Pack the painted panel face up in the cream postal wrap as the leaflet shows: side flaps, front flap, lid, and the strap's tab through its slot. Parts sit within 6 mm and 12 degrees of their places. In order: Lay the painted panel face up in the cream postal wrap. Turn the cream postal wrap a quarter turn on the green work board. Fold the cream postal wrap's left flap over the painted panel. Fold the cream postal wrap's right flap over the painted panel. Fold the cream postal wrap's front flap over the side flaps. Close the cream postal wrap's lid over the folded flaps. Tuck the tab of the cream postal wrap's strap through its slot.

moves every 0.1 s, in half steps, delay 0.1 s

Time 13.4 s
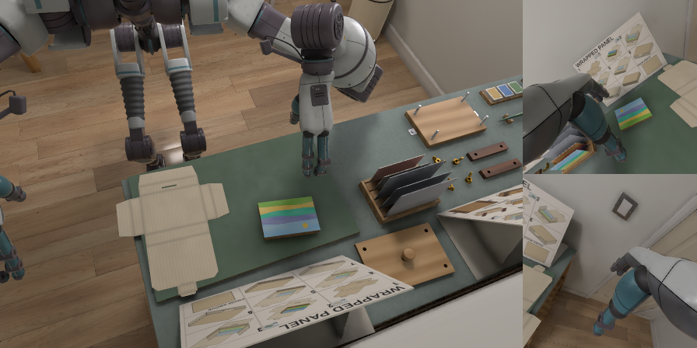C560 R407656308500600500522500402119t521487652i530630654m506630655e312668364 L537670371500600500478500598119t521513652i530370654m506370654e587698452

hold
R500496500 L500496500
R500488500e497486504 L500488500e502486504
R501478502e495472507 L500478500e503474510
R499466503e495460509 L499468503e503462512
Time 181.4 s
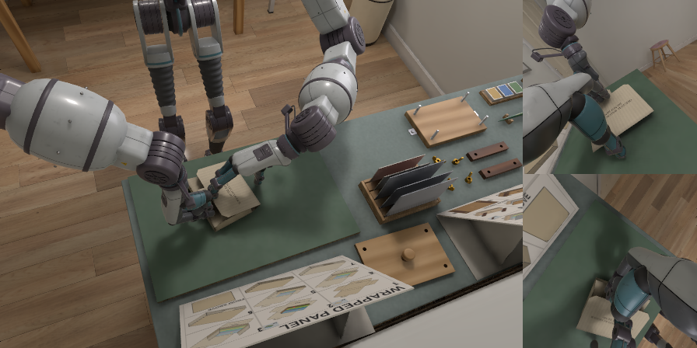C560 R485715348567570524436571471000t530555600i525562654m509555593e367606365 L501714367474595486586530540113t522509653i530375655m507375654e578693484

L486520493509500487500
L485524492509500487500
L487526491511500486500m499493501
L488528493m498492501
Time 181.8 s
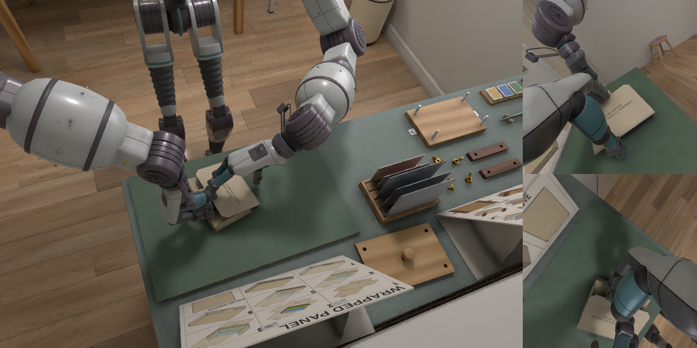C560 R485715348567570524436571470000t530555600i525562654m509555593e367606365 L500714366478597487588526541112t522509653i530375655m507378653e578692481

Ri498514502 L490530494510500489500m498490502
L490532494
Lm498488502
Lm497487502
Lm497485502
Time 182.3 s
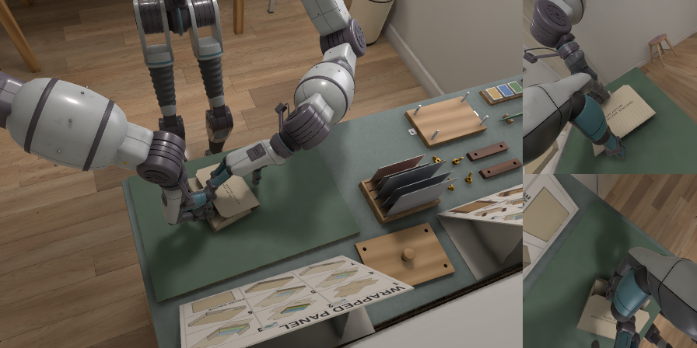C560 R485715348567570524436571470000t530555600i526562654m509555593e367606365 L499714366478597486588526541111t522509653i530375655m507379653e578692481

Ri497513502 Lm497484502
L493532495513498489500m497484501
L493518495508496494500
L501506502502492499500i499499500m500498501
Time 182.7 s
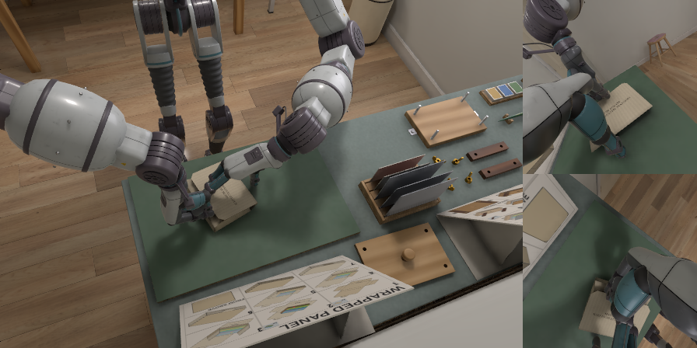C560 R484715348567570525436571471000t530555600i526561654m509555593e366606365 L498716366479597489588524542119t522509653i531376655m504363655e577693480

L503506505499490503500m500500501
L503504505498490505500m501503501
L500502504497490508500m501506501
R499512498501500502500 L501500506495490509500m501507500
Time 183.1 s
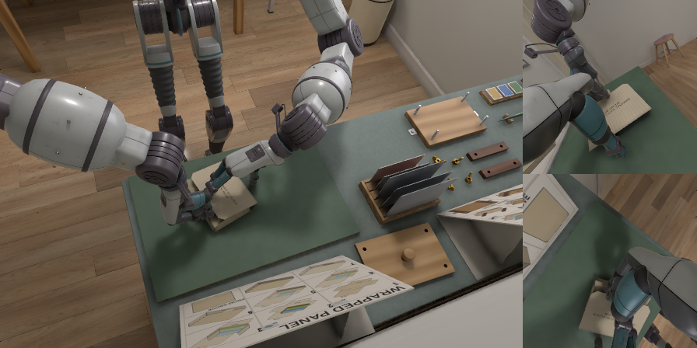C560 R484715348567570525436571471000t530555600i526561654m509555593e366606365 L498716367475596485583529547119t521509653i530374655m505364656e577695486

L502500508495490509500m501507500
L503500505495490509500m501507499
L502502504m501508499
L500502500499498503500m501507499
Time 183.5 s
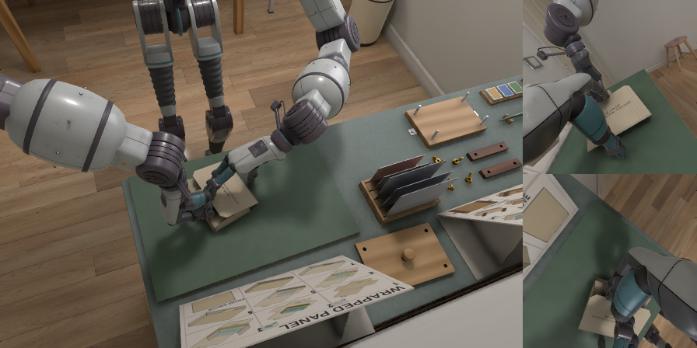C560 R484715348567570525436571470000t530555600i526561654m509555593e367606365 L498715369470593480579536551115t521509653i530374655m506373655e576697492

Lm501506499
hold
L502504499m500502500
hold
Lm499500500
Lm499499501
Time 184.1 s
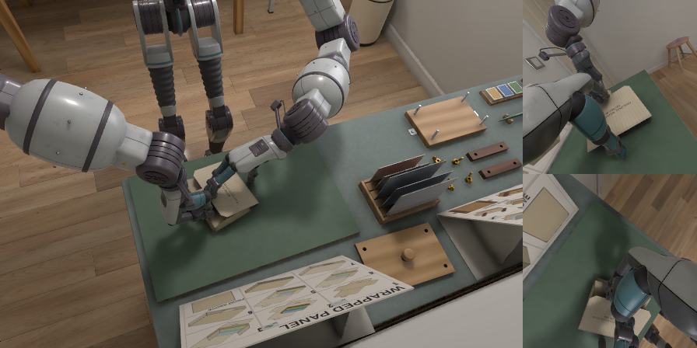C560 R484715348567570525436571470000t530555600i526561654m509555593e367606365 L498715369470593480578536551113t522509653i530374655m506377654e576697492

hold
L501506497m500498501
Lm500498500
hold
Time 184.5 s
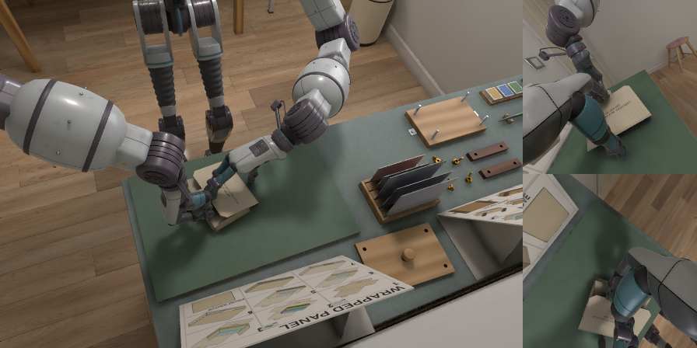C560 R484715348567570525436571470000t530555600i526561654m509555593e367606365 L498716369470593480578537551113t522509653i530374655m506376655e576697493

hold
Ri497515503 L496502500499494503500t500496500i500503500m500503500
R499510498 L489502501498490505500t500495500i500504500m500504500
R496510497 L488502499i500504500
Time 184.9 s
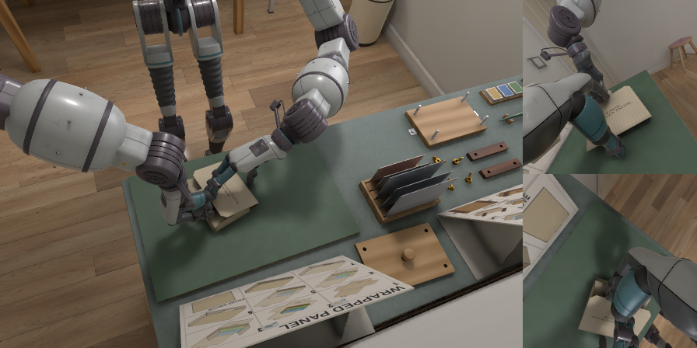C560 R484715348567570525436571470000t530555600i526561654m509555593e367606365 L497716369469592478576539553107t522505653i530378655m506378654e575698495

R496512495 L488500493t500497500i500501500
R494512496 L489502490t499500500i500501500
R493512495 L489504492t500501500
L492506493503500496500t500501500
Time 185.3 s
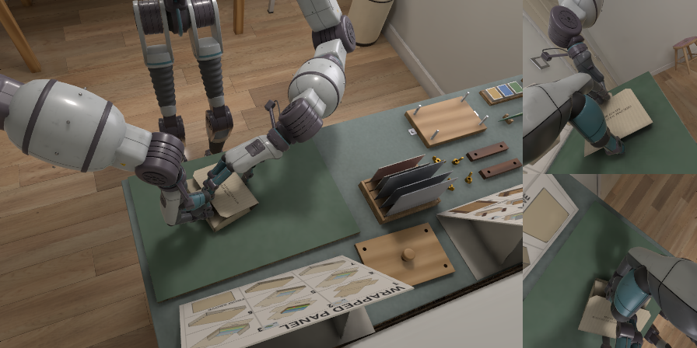C560 R484715347567570525436571470000t530555600i526560654m509555593e366606365 L495715368468592477575539554104t521504653i530380655m506381654e573699493

R494512496 L492506493505500493500
R496512495 L491508491506500490500
L491510491508500489500m500498501
L489512492510500489500m499497501
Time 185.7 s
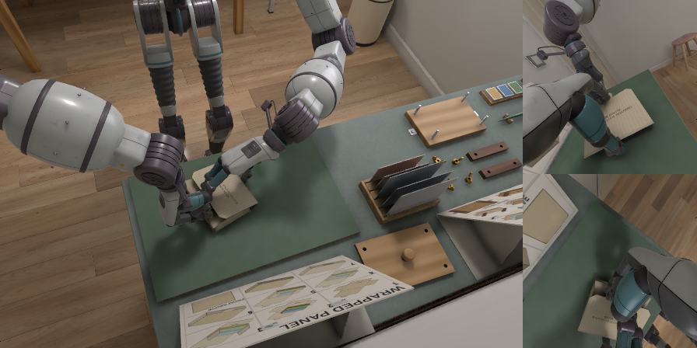C560 R483715347567570525436571470000t530555600i526560654m509555593e366606365 L494716367473594480577533555104t522505653i530380655m506382654e573698490

Ri497516503 L489514490510500489500m499496501
Lt499498500
L495518494505500493500m499495502
L495518494m499494502
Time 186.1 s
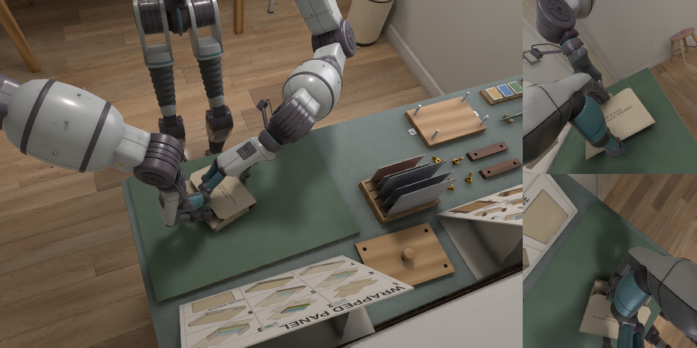C560 R483715347567570524436571470000t530555600i526561654m509555593e366606365 L493715366477595482578530556104t522506653i530380655m506382653e573698487

Ri497516503 Lt499497501m499493502
hold
Lm499492502
Lt498496501
L497514499503498501500m498491502
L499510503497494508500t498496500m498490501
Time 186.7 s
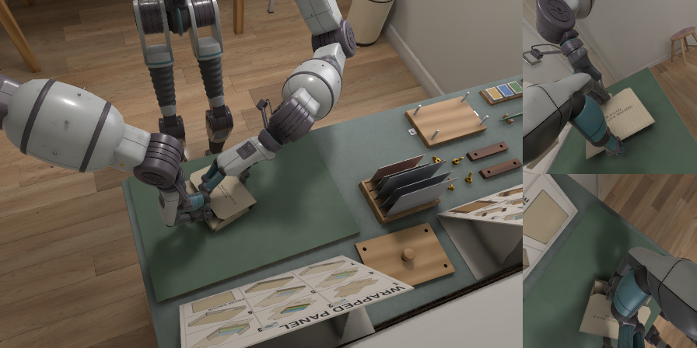C560 R483715347567570524436571470000t530555600i526561654m509555593e366606365 L493715366476595481577530556104t522505654i530380655m506382655e572698488

L502502504494496512500t499500500i500499500m500496500
L504496505494498510500t501497501i500503501m501505499
R499510498 L504498500t502489502i500508501m501511499
L501500497t502480502i500513501m501512499
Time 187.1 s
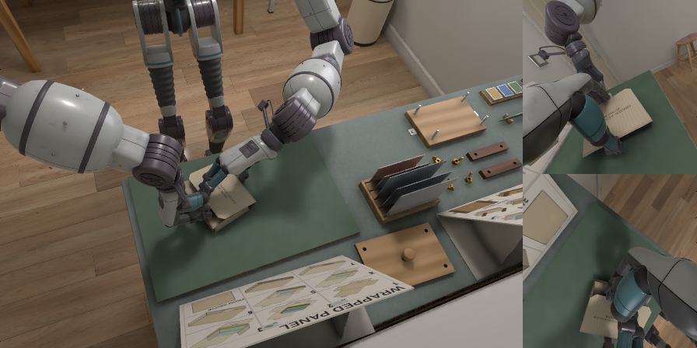C560 R483715347567570525436571470000t530554600i526560654m509555593e365606365 L493716367470592476573538556103t520503654i530381655m505378655e572700493

R496510497 L497502495t501481502i500511501
R496512495 L493502495t501489500i500505500m500505500
R496512495 L493504495502500499500t500498499i500500499m500502500
R496512497 L492504493t499502499i500497499m500499500
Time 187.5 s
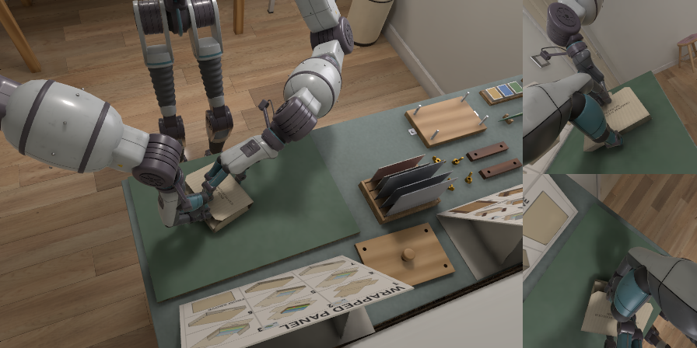C560 R483715346567570525436571470000t530554600i526561654m509555593e365606365 L493716367470593477573538556080t523491655i529391656m506388654e572700493

L494504492501500497500t499502499i500498499m500501500
L495504494503500496500t499501499
R497512499 L496504495t499501499i500499499
Li500499500
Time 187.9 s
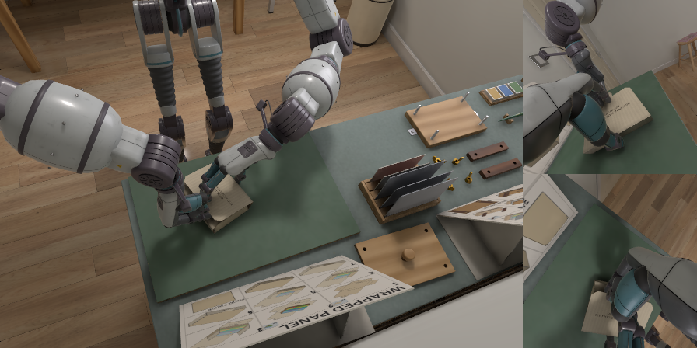C560 R482715346567570524436571470000t530554600i526561654m509555593e365606365 L492715366472593477574536557085t522495654i529390655m506389654e571700491

hold
Lm500500501
L498506496
hold
Lt499499500
R496512497504500498500 L497506499500496500500t499501500i500498500m500497500
R496512495508500494500 L496508502501492502500t499505500i500494500m500492500
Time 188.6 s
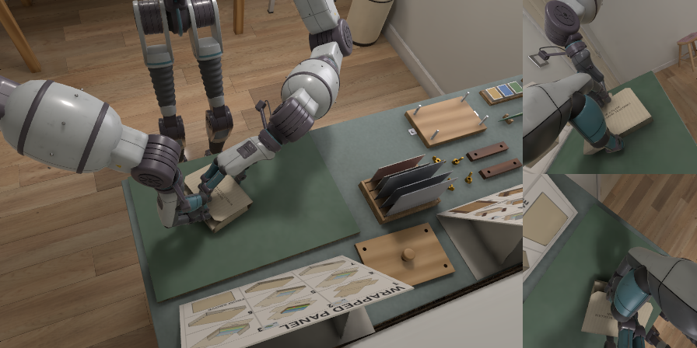C560 R482715346567570525436571470000t530554600i526561654m509555593e364606365 L492715366471593477574537557087t522497653i529388655m506391654e571700492

R494514496509500491500 Lt500507500i500492500m499489500
R494514496509500491500e487512506 Lt500506500i500493500m500490501
R493514495509500491500 L498504496m500493501
R493514495510500493500 L499504498501500497500t500502500m500496500
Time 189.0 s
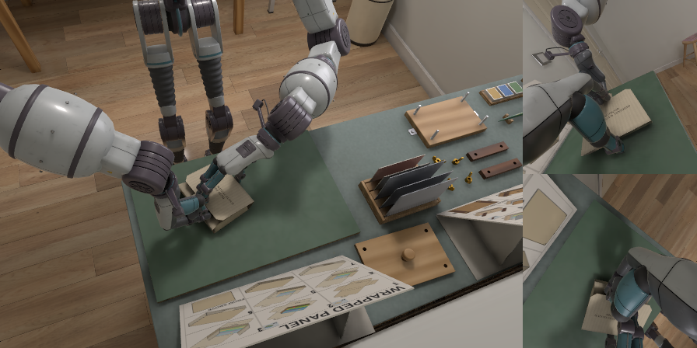C560 R482715346571564529441577474000t530554600i526560654m509555593e361608367 L491716366471593476571537559103t522503654i530380655m506380655e570701493

L498506496503500496500t500502500
L497506495505500496500
L497508495505500493500t500502499
L498508496505500493500t500502499
